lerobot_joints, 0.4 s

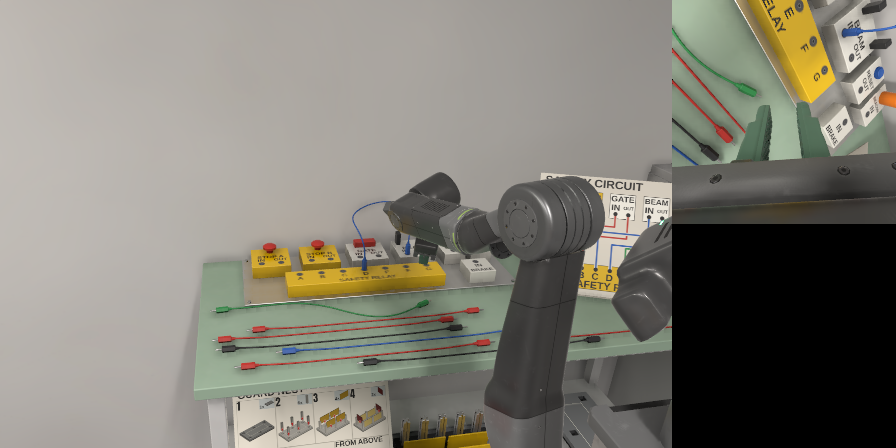R joints -13 13 90 -21 49 -42, 574 -4 992, 53 -15 -84, 75 -38 54, 23. Torso joints 275. Base. Camera -498 411 1575, 89 -17 -41, -18 -98 2
{"j1.pos": -13.2, "j2.pos": 12.9, "j3.pos": 89.8, "j4.pos": -20.6, "j5.pos": 49.4, "j6.pos": -42.1, "grip.pos": 21, "t1.pos": 274.8, "forward.pos": 0.0, "left.pos": 0.0, "turn_left.pos": 0.0}

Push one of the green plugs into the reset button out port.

{"j1.pos": -16.9, "j2.pos": 16.4, "j3.pos": 90.4, "j4.pos": -28.3, "j5.pos": 54.4, "j6.pos": -48.8, "grip.pos": 21, "t1.pos": 274.7, "forward.pos": 0.2, "left.pos": -0.2, "turn_left.pos": 0.0}
